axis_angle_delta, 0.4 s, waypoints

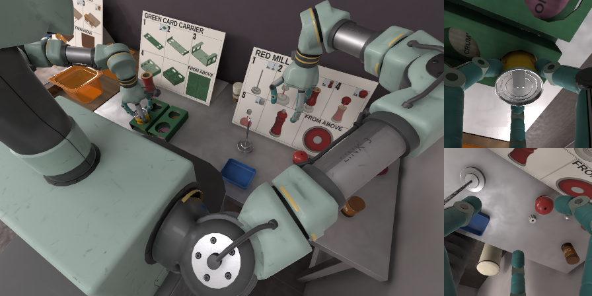R 530 -178 219, 0 0 -100, -1 -100 0, 90, tips 0 -53 147, 46 26 147, -46 26 147. L 369 339 66, 0 0 -100, -60 -80 0, 46, tips 0 29 146, 24 -14 146, -31 -18 146. Base. Camera -10 -242 682, 51 29 -81, 50 -87 0

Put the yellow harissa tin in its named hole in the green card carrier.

right position: 0.0 0.0 0.0; gripper: 9.0; thumb: 0.0 0.0 0.0; index: 0.0 0.0 0.0; middle: 0.0 0.0 0.0
left position: 0.0 0.0 -1.1; gripper: 4.3; thumb: 0.0 0.1 0.0; index: 0.1 0.0 0.0; middle: -0.1 0.0 0.0
base: 0.0 0.0 0.0
